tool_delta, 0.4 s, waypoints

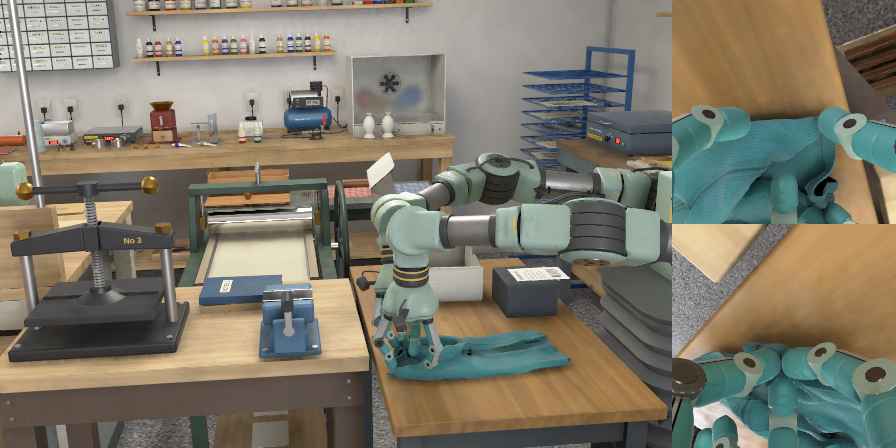R 107 594 1277, 3 93 -36, 95 9 30, 3, tips 0 -11 144, 9 2 143, -8 4 144. L 112 575 1170, 0 100 9, -97 2 -23, 48, tips 0 32 147, 27 -16 147, -28 -16 147. Base. Camera 622, -1 27 96, 100 3 0

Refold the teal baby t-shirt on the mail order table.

R500500500500500500497t500507497i490497495m510495495 L500502508500500498501t500500500i500500500m500499500 B500500500
